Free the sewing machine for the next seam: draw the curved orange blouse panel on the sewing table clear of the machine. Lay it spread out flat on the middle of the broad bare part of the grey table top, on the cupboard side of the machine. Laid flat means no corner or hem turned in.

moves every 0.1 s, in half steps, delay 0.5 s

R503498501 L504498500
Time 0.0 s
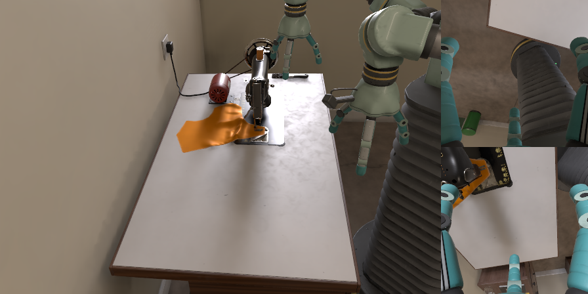C537 R548635526500600500562500421142t500418647i571541647m429541647e582575588 L569628412500600500438500579142t500582647i571459647m429459647e634577385

hold
R499496503
R495496507498502501500
R489494513497502504500
R483494519496502505500
R477492524496504505500e506522515
R471494530493504504500
R468494536493504504500e504534520
R462496542492504507500
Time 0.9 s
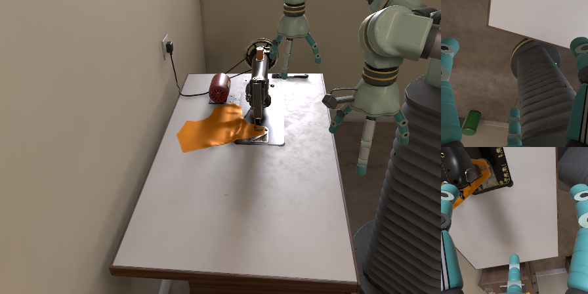C537 R547635527500600499561499421142t500418647i571541647m429541647e583575588 L569628412500600500438500579142t500582647i571459647m429459647e634577385

R461498545492504507500e504540520
R457502547492504507500e502548520
R456506548491504505500e497554515
R454510549491504505500e495554512
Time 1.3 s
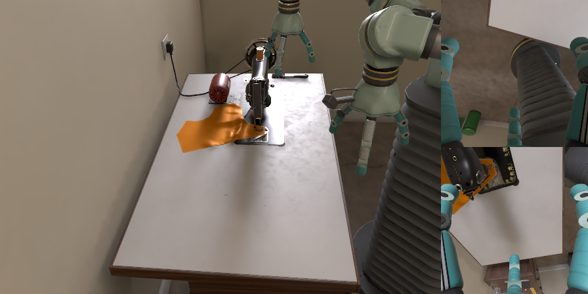C537 R542634531497600495559498420142t500418647i571541647m429541647e584580591 L569628412500600500438500579142t500582647i571459647m429459647e634577386

R453514547493502504500e491556509
R454516544493500504500e487558505
R453518540492498502500e481558499
R453522535494496501500e476556495
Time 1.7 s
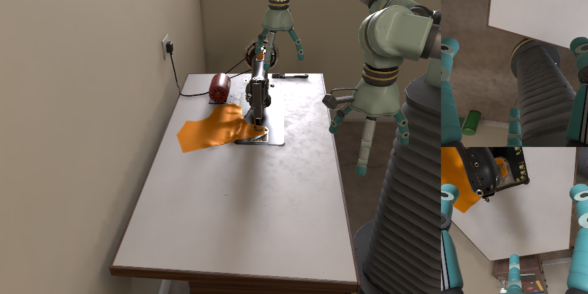C537 R534634539494599490558495418142t500418647i571541647m429541647e586586595 L569628412500600500438500579142t500582647i571459647m429459647e634577385

R453522531496496500500e474554490
R455520525497494502500e468548483
R456520520498492501500
R458516514499490503500
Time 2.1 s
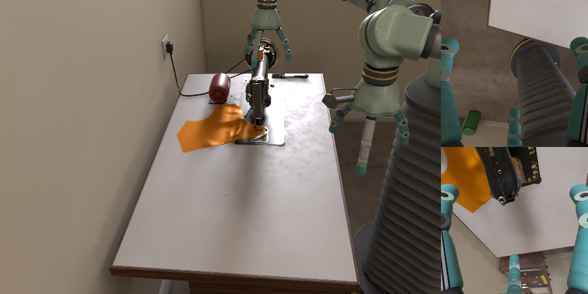C537 R526637546492599485557492418142t500418647i571541647m429541647e585595597 L569628412500600500438500579142t500582647i571459647m429459647e634577385

R457512510499490503500
R458508507501490502500
R462504505503490501500e462522469
R465498503504492503500
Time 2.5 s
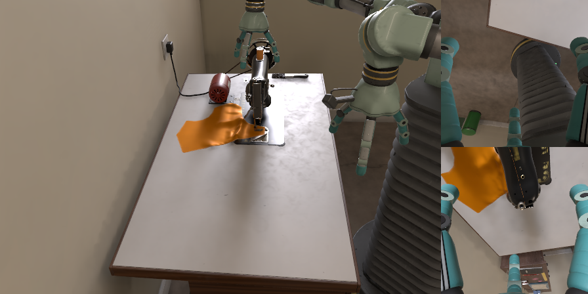C537 R517641551493598482560490421142t500418647i571541647m429541647e581603595 L569628412500600500438500579142t500582647i571459647m429459647e634577385

R467494502504492503500e467504470 Le496500505
R471490502504492503500
R474486503504492503500
R474482503506492503500
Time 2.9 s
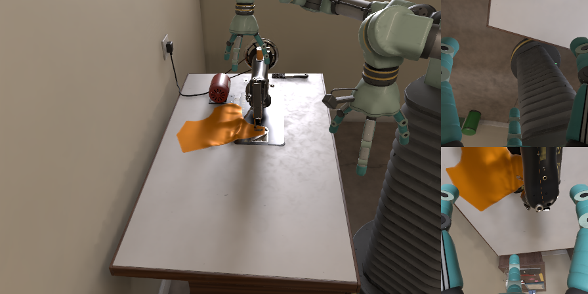C537 R510643552493598482565490424142t500418647i571541647m429541647e575607591 L569628412500600500438500579142t500582647i571459647m429459647e634577385

R479482503506494503500e477488474 Le495502507
R485484502504494503500
R488484502504496503500
R492486502
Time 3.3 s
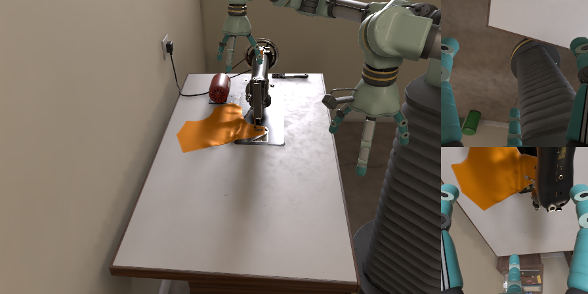C537 R505643553493598483568492427142t500418647i571541647m429541647e571608587 L569628412500600500438500579142t500582647i571459647m429459647e634577385

hold
R500494500
hold
hold
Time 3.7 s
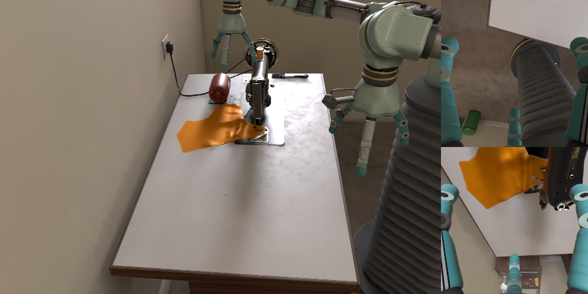C537 R501641553493599485571495429142t500418647i571541647m429541647e568606584 L569628411500600500438500579142t500582647i571459647m429459647e634577385

hold
hold
R504496500
R506494499
R506492499
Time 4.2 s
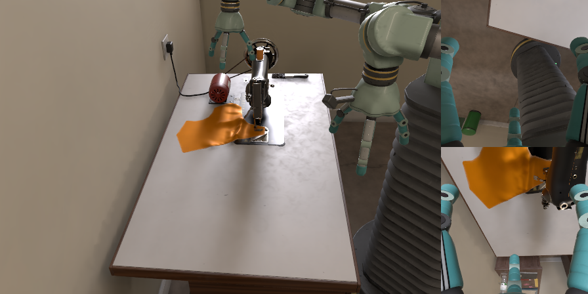C537 R500640553492599486571495430142t500418647i571541647m429541647e568606583 L569628412500600500438500579142t500582647i571459647m429459647e634577385

R506492499
hold
R504496500
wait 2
R488508500500494500500t500506500i495497500m505497500
R470522500503488501500t500512500i490494500m510494500
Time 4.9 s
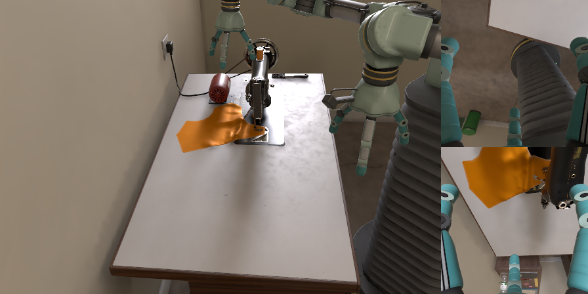C537 R501639553492599486571495430142t500418647i571541647m429541647e568606583 L569628412500600500438500579142t500582647i571459647m429459647e634577385

R447548500506478499500t500511500i490494500m510494500
R430574498509470500500t500509499i491495499m509495499
R431600495509464500500t500506500i491495500m509495500
R442618491509462500500t500505500i490495500m510495500
R464628485509460500500t500506500i490494500m510494500
R485632481510460501500t500507500i490494500m510494500
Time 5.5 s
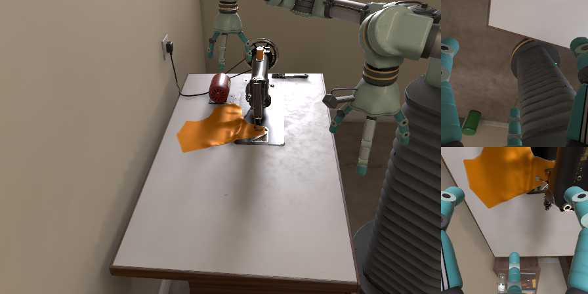C537 R496643553493599487575496434126t500429647i562535647m438535647e565606580 L569628412500600500438500579142t500582647i571459647m429459647e634577385

R502634478510460501500t500508500i490494500m510494500
R515634478510460501500t500508500i490494500m510494500 L504496500
R522632474509462500500t500508500i490494500m510494500
R527626474509464500500t500508500i490494500m510494500
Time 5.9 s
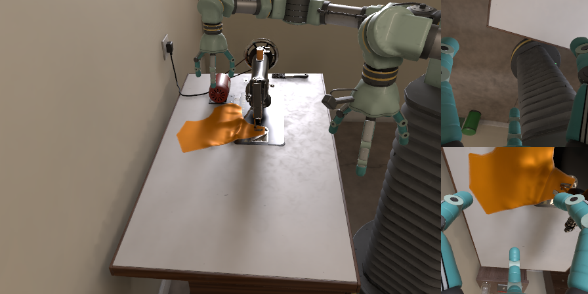C537 R486662552497600490587498451104t500436647i551529647m449529647e557610569 L569628411500600500438500579142t500582647i571459647m429459647e634577385

R526602477509470500500t500509500i495498500m505498500
R523574483506476499500t500511500i495497500m505497500
R516540491503486501500t500512500
R510518497t500502500i496497499m504497499
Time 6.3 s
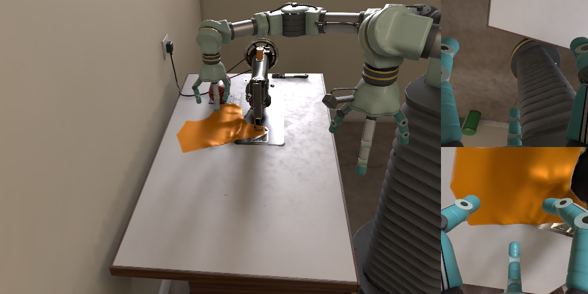C537 R486682549499600495595500470083t500445647i540523647m460523647e556617567 L569628412500600500438500579142t500582647i571459647m429459647e634577385

Rt500509498i485491496m515491496
Rt500502499i497499499m503499499
Rt500512498i490495497m510495497
Rt500500501i507504502m493504502
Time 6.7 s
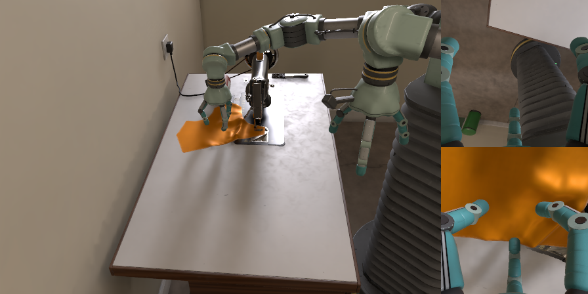C537 R490699546500600500599500487061t500459647i532519647m468519647e556625565 L569628411500600500438500579142t500582647i571459647m429459647e634577385

R504502500t500503501i499499502m501499502
R504516500t500502501i500499502m500500502
R504526500502500499500
R504526500t500505500i495498500m504497500
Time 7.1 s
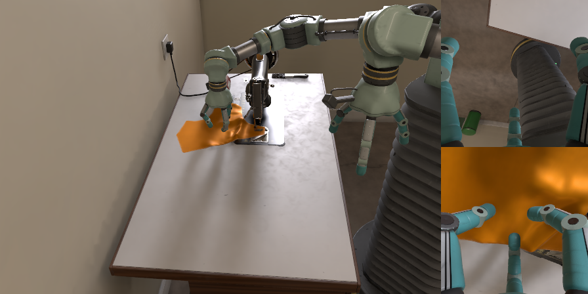C537 R490700546500600500599500488045t500465646i524514645m476514645e557625565 L569627412500600500438500579142t500582647i571459647m429459647e634577385

R503518498t500504500i495498500m504497500
Rt500504500m504498500
Rt500504500i496497500m504498500
R504500500t500504500i496497500m504498500
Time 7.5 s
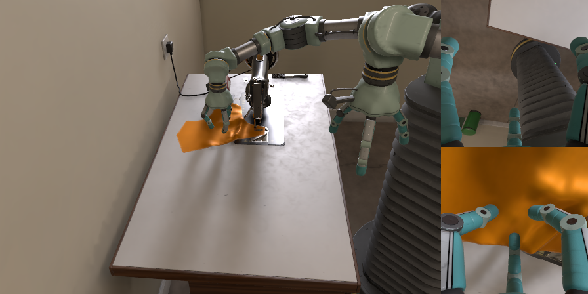C537 R490703546500600500599500488041t500469646i524513647m476514647e557626565 L569627412500600500438500579142t500582647i571459647m429459647e634577385

Rt500504500i496498500m504498500
R504500500t500505500i496498500m504498500
Rt500504500i496498500m504498500
Rt500504500i496498500m504498500
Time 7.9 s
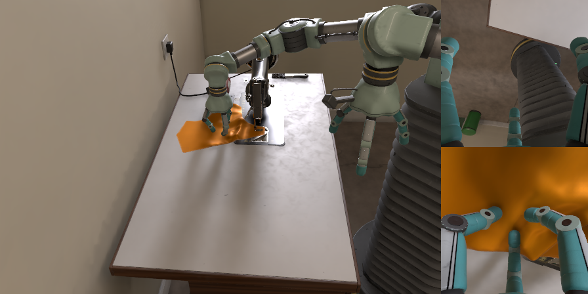C537 R490705546500600500599500488032t500473646i519511646m480511646e556628564 L569627411500600500438500579142t500582647i571459647m429459647e634577385

Rt500504500i496498500m504498500
Rt500504500i497498500
Rt500504500i497498500m503498500
Rt500504500i497498500m503498500
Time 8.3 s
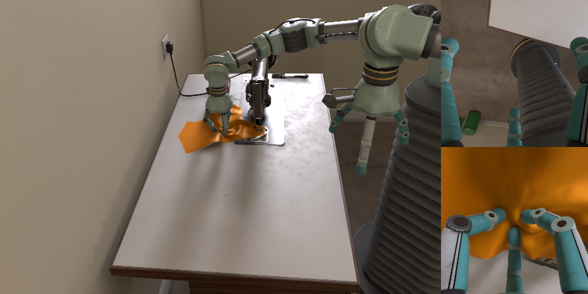C537 R490705546500600500599500488021t500479646i515509646m485509646e556628564 L569628412500600500438500579142t500582647i571459647m429459647e634577386

Rt500504501i497498501m503498501
Rt500504501i497498501m503498501
R500500500501500502500t500504500i496498500m504498500
R490500499501500506500t500505500i495497500m505497500
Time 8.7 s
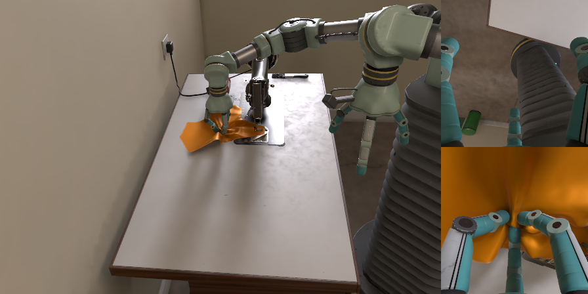C537 R490705545500600500599500488011t500484646i510506646m489507646e556628564 L569628412500600500438500579142t500582647i571459647m429459647e634577386

R479498500501500511500t500506499m505497499
R470496500502500515500t500506499i499499499m501499499
R464496502503500517500t500507499
R462494501503500519500t500506497i491493495m509495495
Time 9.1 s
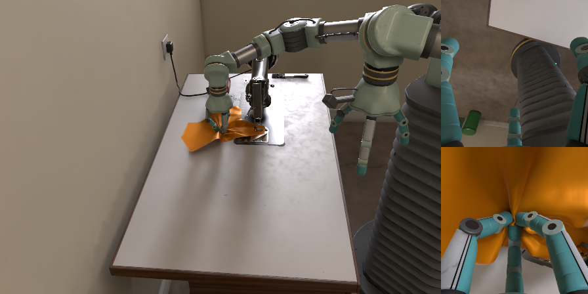C537 R490705545500600500599500488003t500489647i508504647m492505647e556628564 L569627411500600500438500579142t500582647i571459647m429459647e634577386

R461492499502500520500t500514492i480486487m520487487
R459490500503500521500t500521485i470480476m530481477
R457490496503500521500t500525482i468479471m533480472
R456490490503500521500
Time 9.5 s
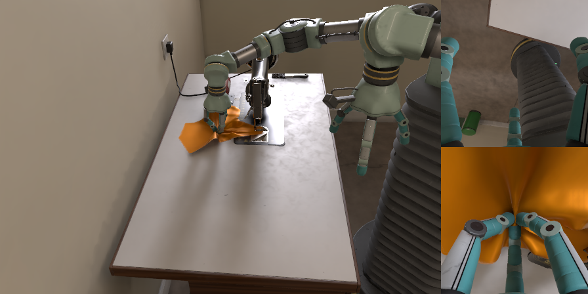C537 R486704546493600501599507488002t500493648i507507648m491506648e556628563 L569627412500600500438500579142t500582647i571459647m429459647e634577386

R463492475502500515500i468480472
R482496455500500504500
R503496443499500494500
R524494448497500483500
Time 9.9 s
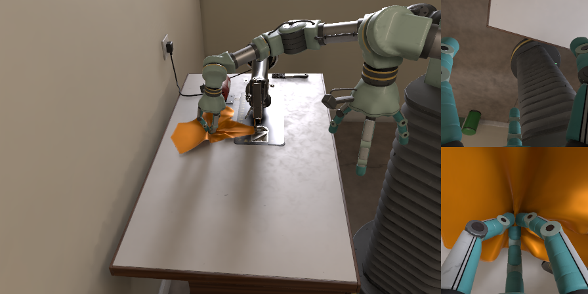C537 R479704546484599502598516488001t500492647i506505648m492505648e556628562 L569628412500600500438500579142t500582647i571459647m429459647e634577386

R537494459498500476500
R543494470496500472500
R542498477496500472500
R534498483496500477500
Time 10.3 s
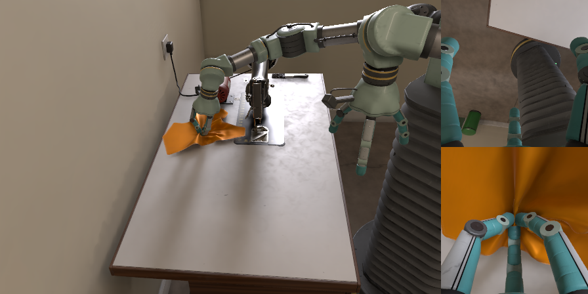C537 R473704540478598503597522488000t500492647i506505648m493504647e553630556 L569628412500600500438500579142t500582647i571459647m429459647e634577385

R525500488497500483500
R517498493
hold
hold
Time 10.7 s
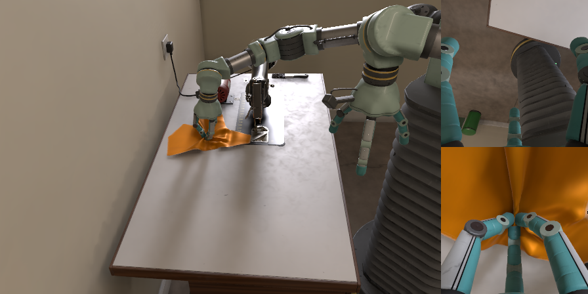C537 R478703534490600501599510488000t500492647i506505648m493504647e551629552 L569627411500600500438500579142t500582647i571459647m429459647e634577385

hold
hold
hold
Rt500525483i469481473m531482473
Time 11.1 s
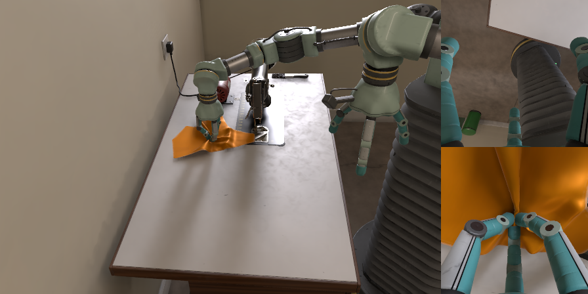C537 R482704533500600500599500488000t500492647i506505648m493504647e550629548 L569628411500600500438500579142t500582647i571459647m429459647e634577385

R505496497t500510492i483489486m517491486
R505498497t500479500i514507499m487508499
R504498495t500460500i537521499m470518500
R504498495t500459501i538522501m461524501
R504498495t500472499i531518500
R504496495t500489499i514508499m484510499
R506498494i505503499
R505500493m499501500
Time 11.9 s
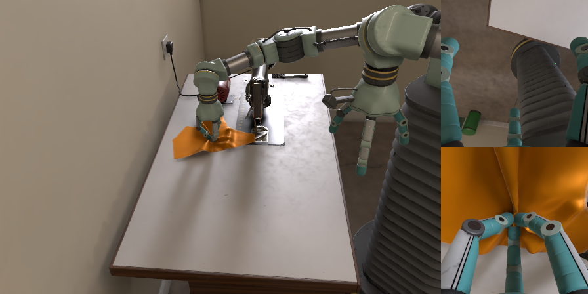C537 R482704532500600500599500488002t500489646i507504646m492503646e550629548 L569628412500600500438500579142t500582647i571459647m429459647e634577385

R506504490
R506504478
R508502461
R511500432500502500500
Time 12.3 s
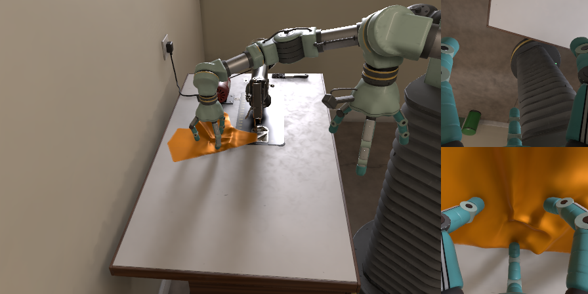C537 R482704531500600500599500488089t500447647i545526647m455526647e550629547 L569628411500600500438500579142t500582647i571459647m429459647e634577385

R513500408502504499500m499500500
R515502387502506499500
R518502376501506502500
R524500370501506502500
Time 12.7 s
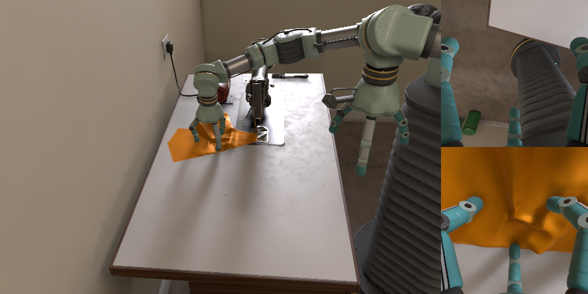C537 R482705529500600500599500488090t500447647i546526646m455526647e550630545 L569627412500600500438500579142t500582647i571459647m429459647e634577386

R527498368501506502500i499500501m498501500
R530498369501508502500
R535498369500510500500m497501500
R540498370500512500500
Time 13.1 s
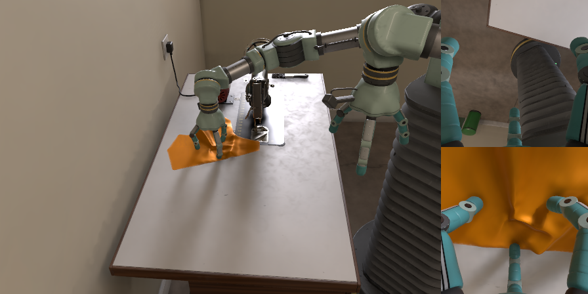C537 R483705515500600500599500485089t500447647i546526646m455526646e548630538 L569628412500600500438500579142t500582647i571459647m429459647e634577386

R545500370500512500500i498500500
R550500372500514500500
R554498374498514501500i498500500
R560498377498516501500m500500501
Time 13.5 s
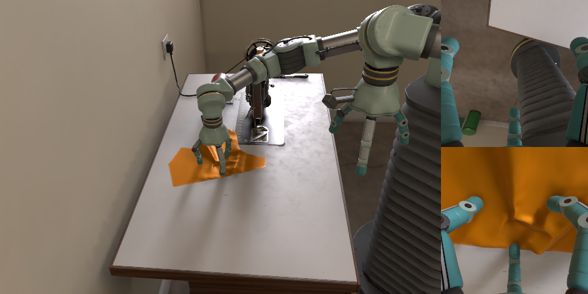C537 R487705494500600500598500481090t500447647i547527647m454527646e547631527 L569628412500600500438500579142t500582647i571459647m429459647e634577386

R563498378501516502500
R565500379501518502500m501500500
R566500381500518500500m501500500
R564500389500516500500i501500500
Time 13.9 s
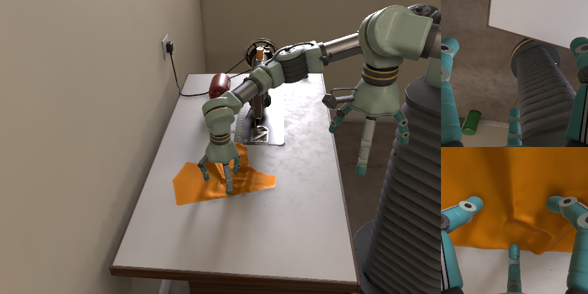C537 R493705473500600501597500474091t500447647i546527647m453527646e547632515 L569627411500600500438500579142t500582647i571459647m429459647e634577386

R561500400500514500500
R550500422500512500500
R538500445500510500500
R524500469
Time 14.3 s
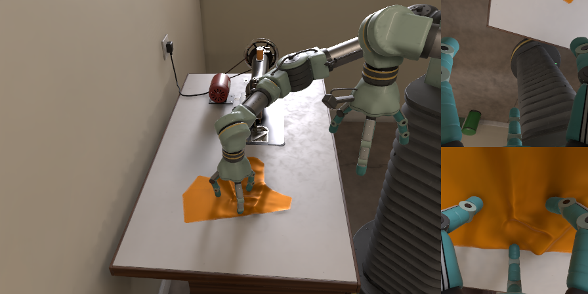C537 R502705455500600500594500467090t500447647i545526647m453526647e549633507 L569627412500600500438500579142t500582647i571459647m429459647e634577386

hold
hold
R504500500501500502500i500501500
hold
